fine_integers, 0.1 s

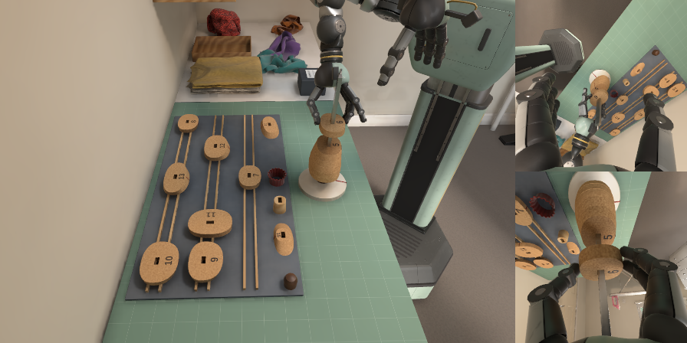R 493 -159 1039, 36 39 -85, -69 72 4, 61, tips 0 -40 145, 23 35 146, 0 39 147, -23 80 145. L 530 12 1257, 0 0 -100, 98 -17 0, 126, tips 0 76 145, 23 -74 147, 0 -74 147, -23 -74 147. Base. Camera 1231 242 1575, -55 -50 -67, -68 74 0
49257,-15891,103907,-9610,24380,3259,6105,0,-3990,14481,2303,3530,14619,0,3885,14679,-2303,7962,14468,53036,1234,125735,-24062,-20194,89,12610,0,7574,14486,2303,-7408,14653,0,-7408,14653,-2303,-7408,14653,0,0,0

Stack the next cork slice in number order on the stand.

49243,-15990,99903,-9607,24366,3243,4630,0,-2272,14193,2303,2353,14421,0,2352,14468,-2303,7932,14483,53046,1225,125710,-24058,-20188,95,12610,0,7575,14485,2303,-7409,14653,0,-7408,14653,-2303,-7408,14653,-22,-2,-2
